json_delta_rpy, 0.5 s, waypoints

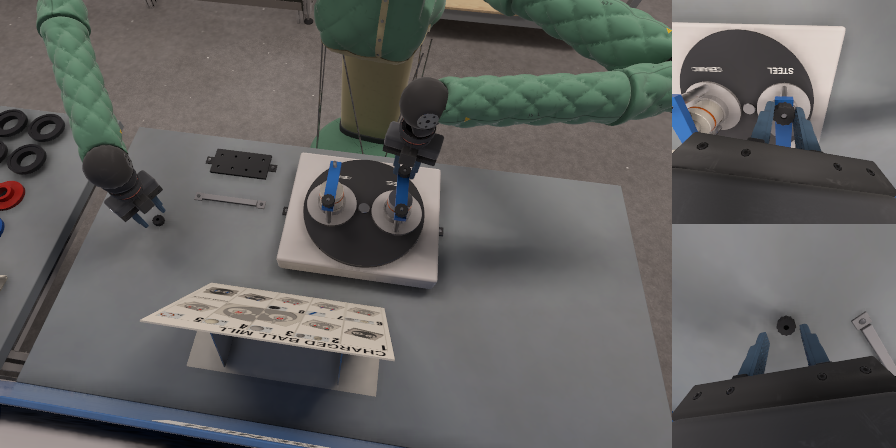R 824 -372 47, 0 0 -100, -93 37 0, 44. L 606 208 181, 0 0 -100, 7 100 0, 27. Base. Camera 1129 196 903, -43 -12 -89, -28 96 0

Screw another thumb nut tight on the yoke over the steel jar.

{"right": {"position": {"x": -0.2, "y": 0.1, "z": 0.3}}, "left": {"position": {"x": 0.2, "y": 0.3, "z": 0.8}, "rotation": {"roll": 0.0, "pitch": 0.1, "yaw": -50.4}, "grip": 0.00}}
